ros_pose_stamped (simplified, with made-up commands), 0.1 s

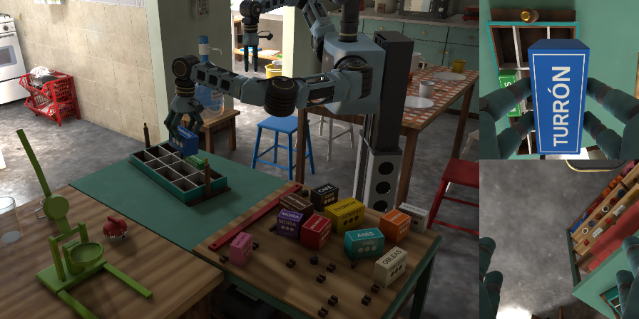R 380 -257 307, 0 0 -100, 0 100 0, 112, tips 19 -66 131, 19 66 131, -19 66 131, -19 -66 131. L 612 253 217, 11 1 -99, 77 63 10, 38, tips 19 27 130, 19 -28 131, -19 -27 131, -19 27 130. Base. Camera 425 1560 779, 1 -89 -45, -100 0 -2
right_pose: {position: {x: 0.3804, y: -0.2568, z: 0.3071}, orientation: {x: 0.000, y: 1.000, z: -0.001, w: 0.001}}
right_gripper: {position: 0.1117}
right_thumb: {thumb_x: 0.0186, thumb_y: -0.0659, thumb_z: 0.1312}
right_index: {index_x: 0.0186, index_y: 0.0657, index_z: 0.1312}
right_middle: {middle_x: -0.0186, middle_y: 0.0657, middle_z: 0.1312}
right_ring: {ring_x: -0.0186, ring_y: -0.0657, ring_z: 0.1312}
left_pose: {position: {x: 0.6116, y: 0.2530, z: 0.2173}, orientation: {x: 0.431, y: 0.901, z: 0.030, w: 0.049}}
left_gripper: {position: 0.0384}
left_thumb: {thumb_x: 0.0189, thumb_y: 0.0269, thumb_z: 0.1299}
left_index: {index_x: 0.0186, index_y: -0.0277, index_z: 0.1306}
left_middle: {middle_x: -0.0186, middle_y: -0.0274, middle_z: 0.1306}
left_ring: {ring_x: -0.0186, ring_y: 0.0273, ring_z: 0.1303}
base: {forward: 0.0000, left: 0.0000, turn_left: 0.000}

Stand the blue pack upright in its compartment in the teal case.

right_pose: {position: {x: 0.3832, y: -0.2591, z: 0.3055}, orientation: {x: 0.000, y: 1.000, z: 0.000, w: 0.000}}
left_pose: {position: {x: 0.6140, y: 0.2507, z: 0.2165}, orientation: {x: 0.431, y: 0.901, z: 0.030, w: 0.047}}
left_gripper: {position: 0.0237}
left_thumb: {thumb_x: 0.0189, thumb_y: 0.0133, thumb_z: 0.1259}
left_index: {index_x: 0.0186, index_y: -0.0047, index_z: 0.1231}
left_middle: {middle_x: -0.0186, middle_y: -0.0044, middle_z: 0.1231}
left_ring: {ring_x: -0.0186, ring_y: 0.0052, ring_z: 0.1230}
base: {forward: 0.0278, left: -0.0233, turn_left: 0.004}
